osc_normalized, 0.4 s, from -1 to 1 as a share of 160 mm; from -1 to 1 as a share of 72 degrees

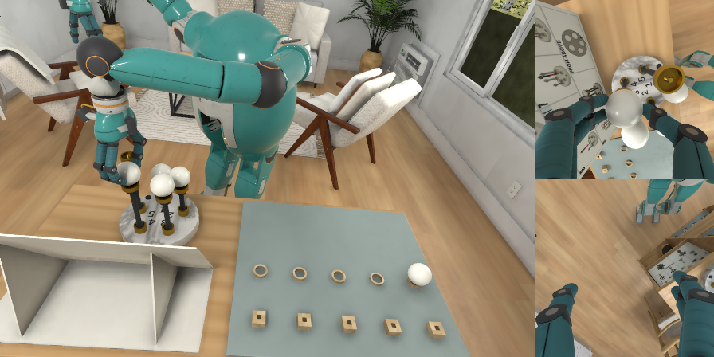R 353 -305 326, 0 0 -100, 0 100 0, 126, tips 0 -75 146, 12 74 147, -12 74 147. L 567 188 219, 0 0 -100, -95 -32 0, 43, tips 0 31 145, 12 -30 146, -12 -30 146. Base. Camera 833 721 646, -66 -43 -62, -60 79 10

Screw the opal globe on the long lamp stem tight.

[0.000, 0.000, 0.000, 0.000, 0.000, 0.000, -1.00, 0.000, 0.000, 0.000, 0.000, 0.000, 0.000, 0.000, 0.000, 0.000, 0.001, 0.000, 0.001, 0.001, -0.001, 0.065, 0.55, 0.000, 0.041, 0.023, 0.000, -0.026, 0.012, 0.000, -0.036, 0.012, 0.000, 0.000, 0.000]
